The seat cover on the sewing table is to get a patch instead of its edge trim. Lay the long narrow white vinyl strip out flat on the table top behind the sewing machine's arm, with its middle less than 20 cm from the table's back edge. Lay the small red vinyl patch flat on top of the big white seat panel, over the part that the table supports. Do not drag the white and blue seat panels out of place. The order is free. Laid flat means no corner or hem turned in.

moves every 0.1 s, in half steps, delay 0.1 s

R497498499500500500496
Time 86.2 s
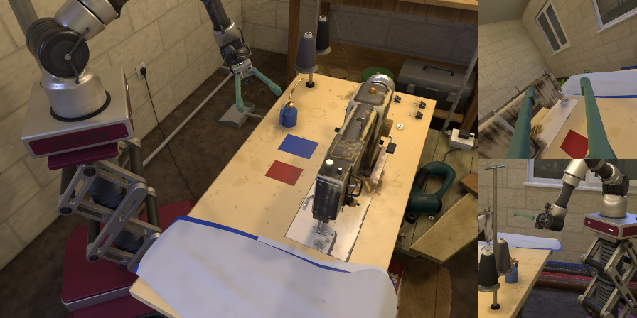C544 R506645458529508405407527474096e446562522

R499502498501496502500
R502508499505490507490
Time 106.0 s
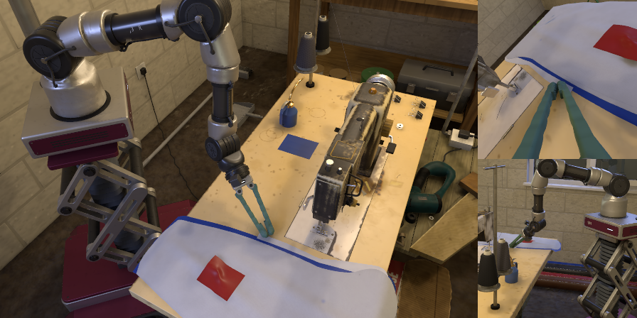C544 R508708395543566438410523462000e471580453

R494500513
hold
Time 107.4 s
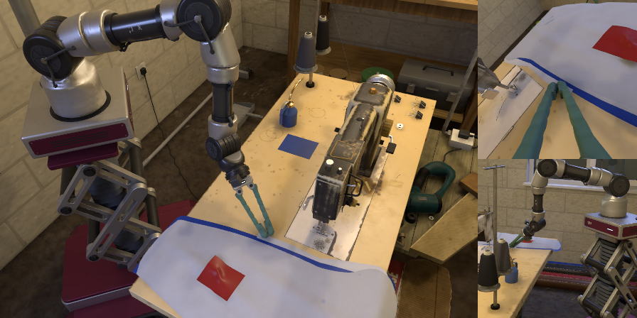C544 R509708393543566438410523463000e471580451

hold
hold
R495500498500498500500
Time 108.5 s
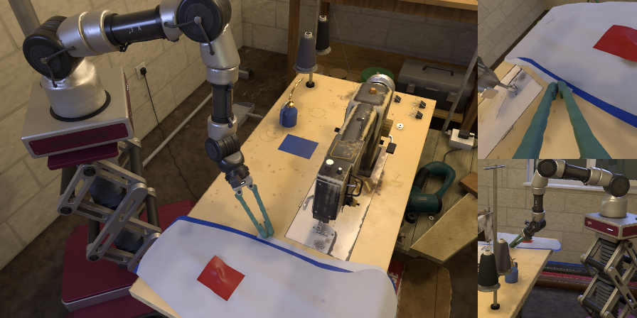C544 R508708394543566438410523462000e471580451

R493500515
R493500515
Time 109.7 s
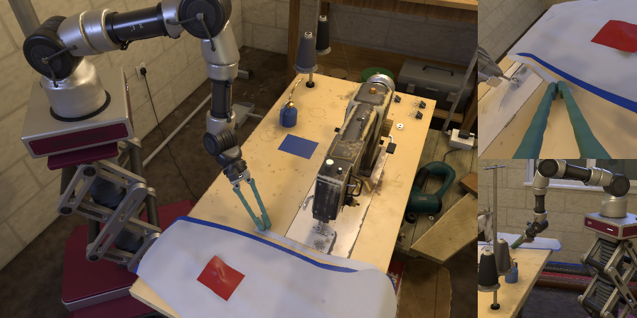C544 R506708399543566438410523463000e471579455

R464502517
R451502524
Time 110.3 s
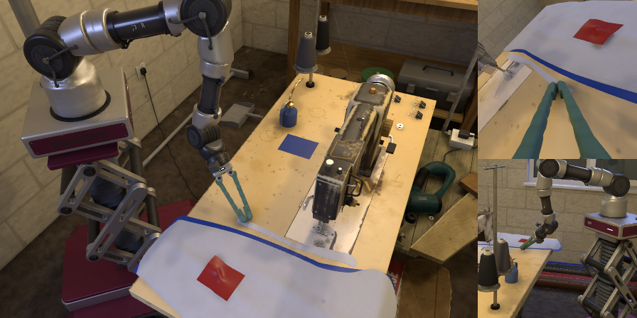C544 R492708408543565438410523463000e472580459

R436502534
R440504534
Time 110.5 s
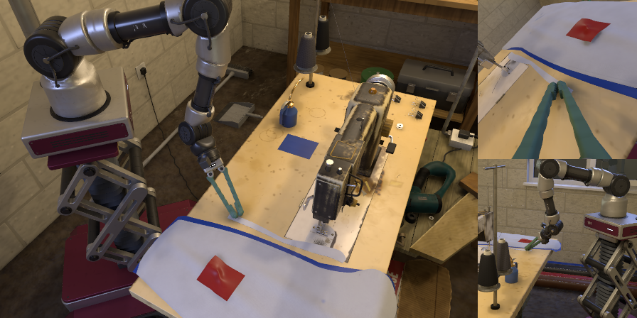C544 R485708412543565438410523463000e472581461

R442504540
R449502546
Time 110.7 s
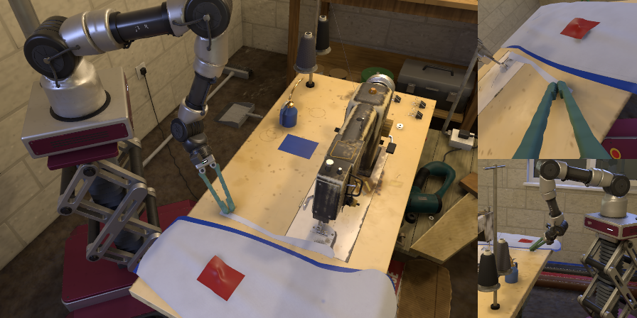C544 R479709417543565437410523463000e473583464

R458504554
R473504561
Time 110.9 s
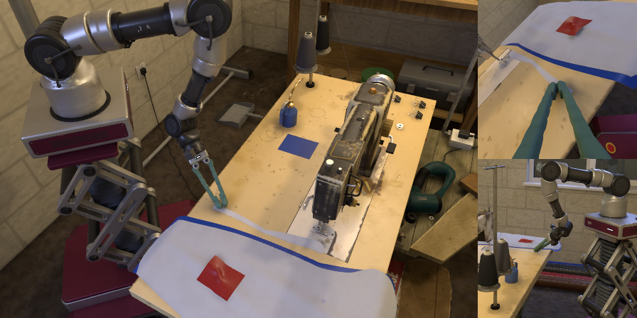C544 R475709423543565437410523463000e473585468

R491504563
R506504564
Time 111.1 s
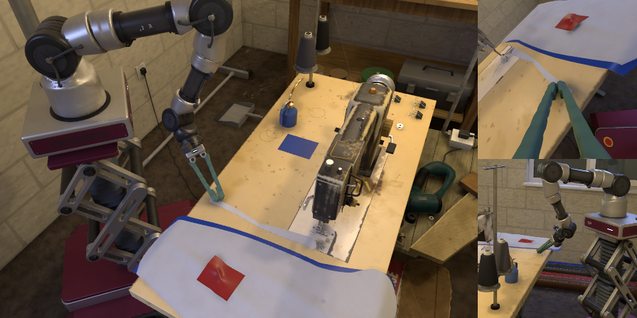C544 R474709429543565437410523463000e472585474

R518504566
R526504565
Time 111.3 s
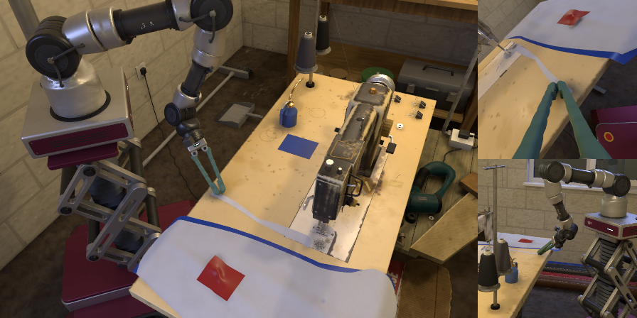C544 R476709436543565437410523463000e472584480

R528504560
R530504559
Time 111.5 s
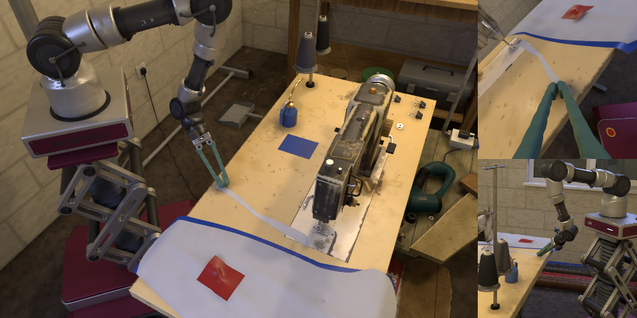C544 R479709443543565437410523463000e470582485

R531502561
R533502562
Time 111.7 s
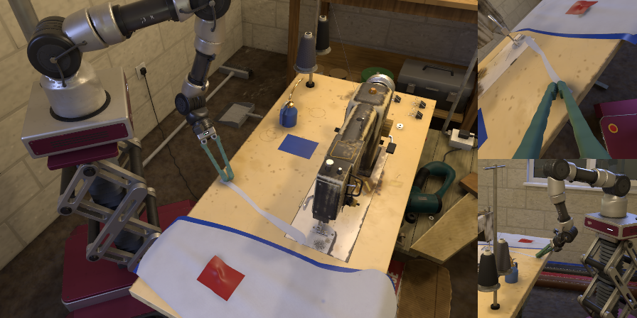C544 R483708449543565437410523463000e469581489

R533502561
R533502561
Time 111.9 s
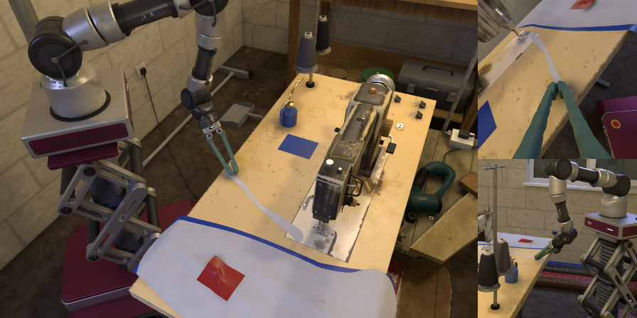C544 R486708456542565437410523463000e468580493

R531502561
R531502561
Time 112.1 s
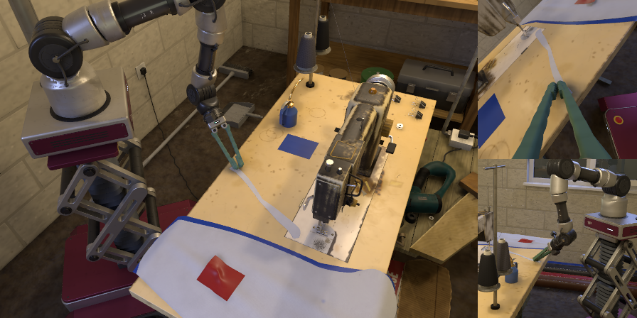C544 R490708462542565437410523463000e467579496

R530502559
R530502559
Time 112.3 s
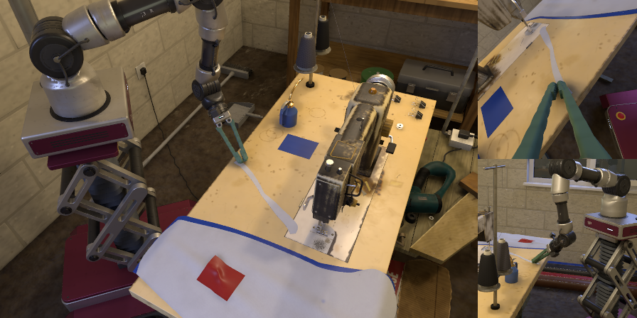C544 R494708469542565437410523463000e465579499

R531502561
R530502559
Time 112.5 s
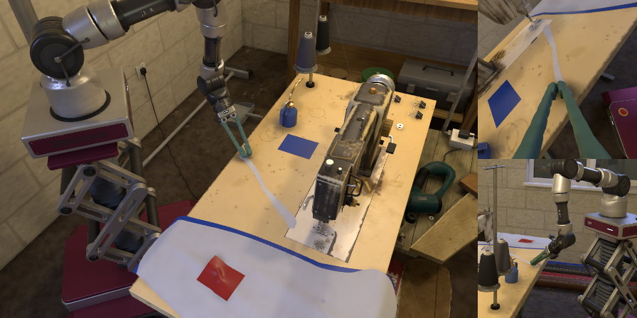C544 R497708475542565437410523463000e464580502

R531502561
R531502561
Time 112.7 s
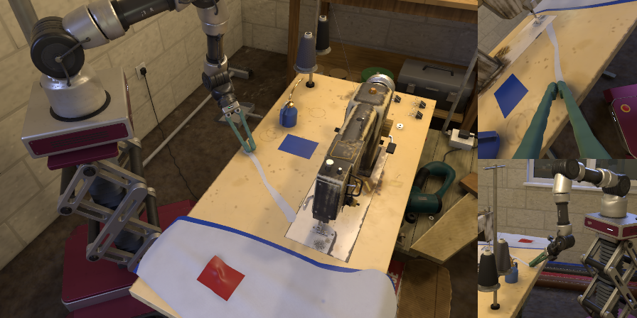C544 R501708481542565437410523463000e464580504

R531502561
R531502561
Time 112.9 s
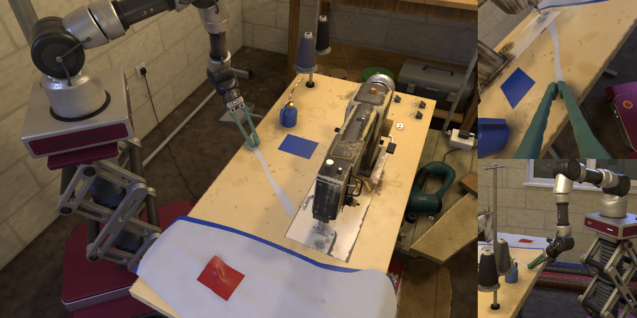C544 R504708488542565437410523463000e463582507

R530502559
R529502556
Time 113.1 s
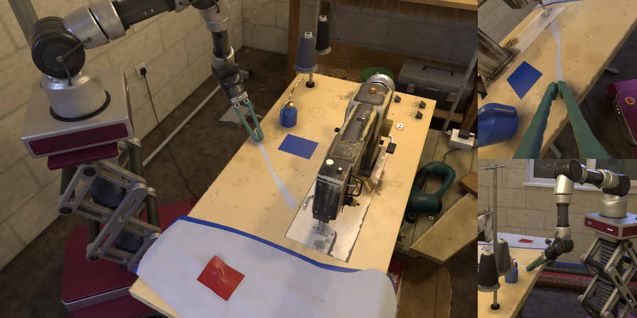C544 R508708494542565437410523463000e462584509

R524502549
R518502538
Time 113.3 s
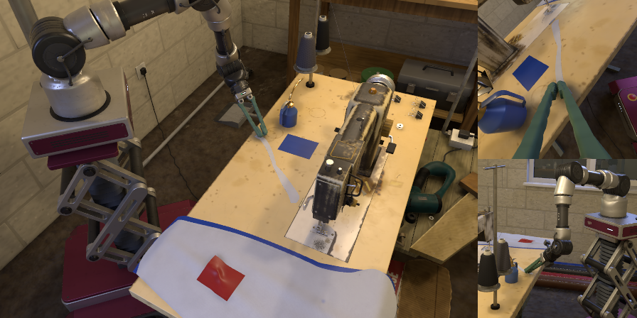C544 R511708500542565437410523463000e462585511

R512502528
R505502515
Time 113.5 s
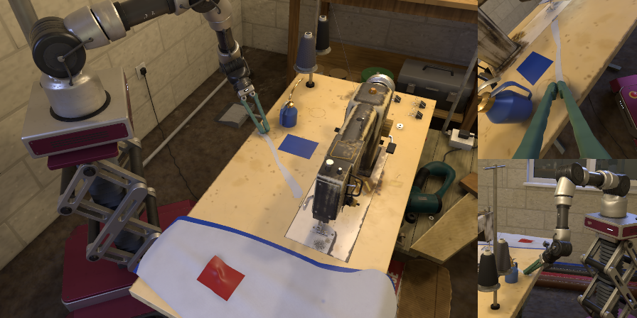C544 R512708503542565437410523463000e461587512

R500502506
R499502503
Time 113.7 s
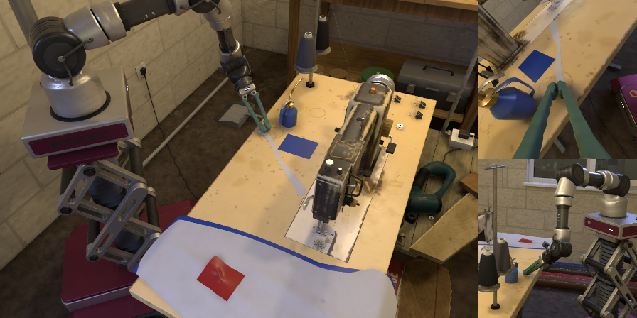C544 R513708504542565437410523463000e461587512

R498502501
hold
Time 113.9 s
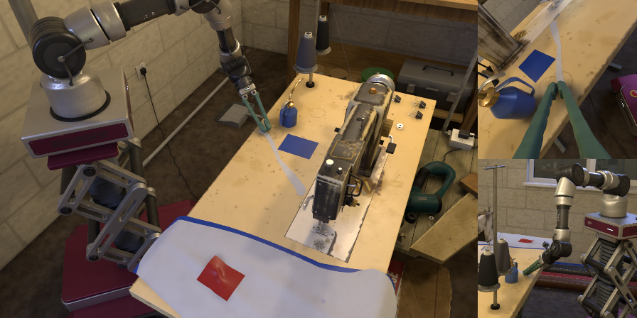C544 R513708504543565437410523463000e461587512

hold
R497488499
R496474499502500499514
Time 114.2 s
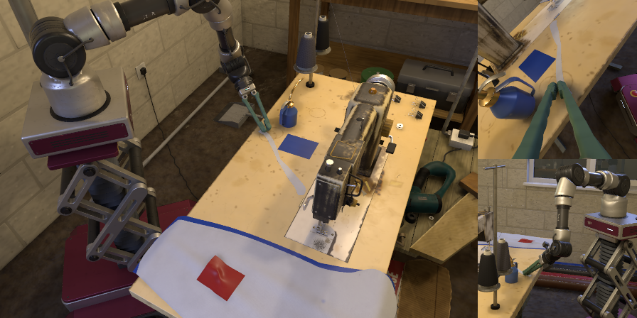C544 R513708504543565437410523463000e461586512

R493452505502500499513
R488434513500500500540
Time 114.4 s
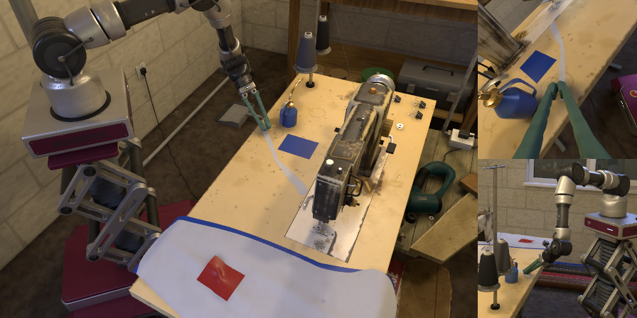C544 R513705504543566438410523463006e460581512

R483420523
R479412529500500500540
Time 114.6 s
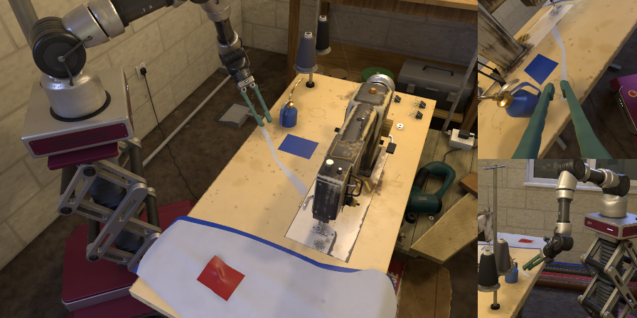C544 R511697506543566438410523462019e458574512

R477410530500502500537e488460496
R478414527498502501527e490468495
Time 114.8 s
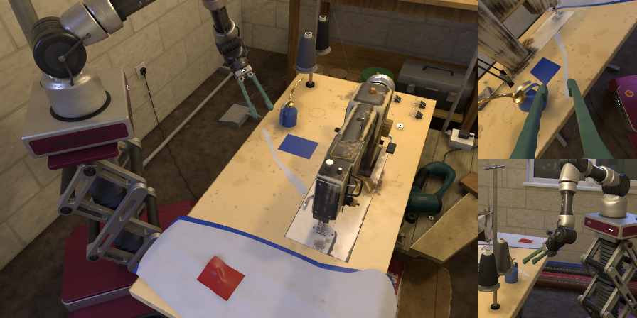C544 R509687509543566438410524462059e455566511

R482430521e491480499
R485450516e496494501
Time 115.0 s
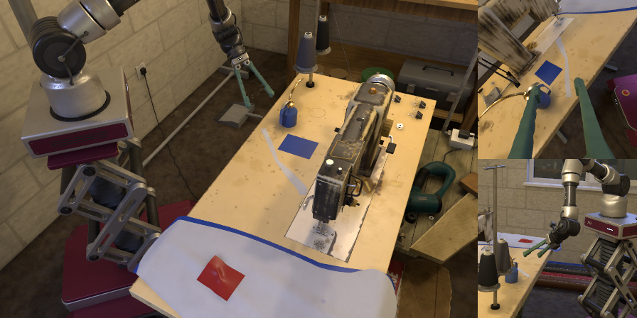C544 R507678512543566438410523462080e453561511

R489474510
R497490503
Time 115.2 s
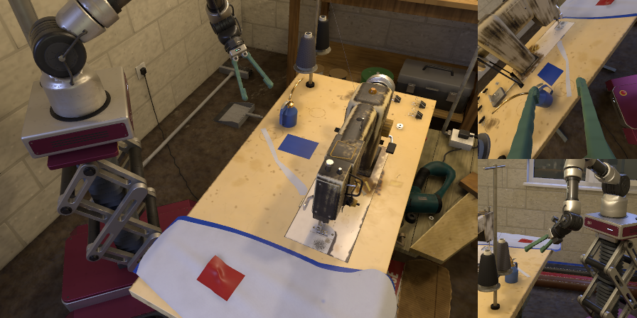C544 R506674514543566438410523462080e452558511

hold
hold
